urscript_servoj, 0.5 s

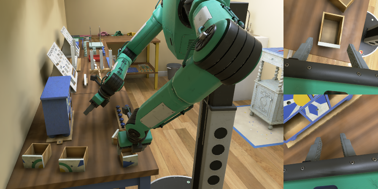R joints 40 19 -85 101 0 -90 -78, 520 -25 76, 64 -14 -76, -30 -95 -8, 42. L joints 66 80 -123 120 -95 18 -51, 321 319 80, 12 -54 -84, -98 -22 0, 79. Torso joints 857. Base. Camera 343 1092 625, -7 -92 -39, -100 7 1
servoj([0.6894, 0.3293, -1.4903, 1.7606, 0.0003, -1.5694, -1.3648]) # right
rq_move(157) # right
servoj([1.1460, 1.3940, -2.1465, 2.0873, -1.6634, 0.3089, -0.8891]) # left
rq_move(72) # left
set_torso([0.857])
set_base([0.000, 0.000, 0.0000])

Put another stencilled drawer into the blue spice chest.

servoj([0.6269, 0.2189, -1.3569, 1.7114, 0.0714, -1.7878, -1.2030]) # right
rq_move(140) # right
servoj([1.1461, 1.3938, -2.1464, 2.0878, -1.6653, 0.3090, -0.8869]) # left
set_base([0.000, 0.000, 0.0001])
